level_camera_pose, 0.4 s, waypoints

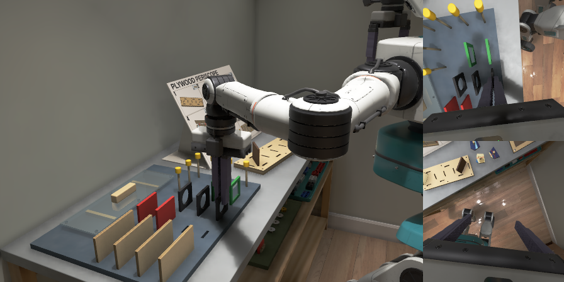R 553 188 1216, 0 100 0, 88 0 48, 128. L 15 424 788, 0 100 0, 90 0 -44, 5. Base. Camera 483, -1 34 94, 100 2 0
R638547554500600500588500548128 L504606447500600500590500456005 B500500500

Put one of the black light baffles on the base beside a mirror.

L505586449500600500591500458000
